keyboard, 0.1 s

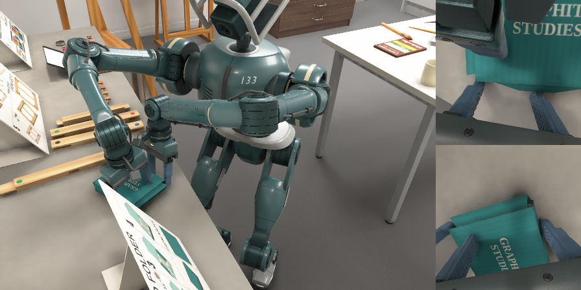R -220 721 757, 12 99 12, -66 17 -73, 90. L -166 742 844, -5 98 -19, -69 10 72, 65. Base. Camera 761, 0 60 80, 100 0 0

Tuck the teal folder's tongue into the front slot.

R> x1 L> a1 r2 s1 q1
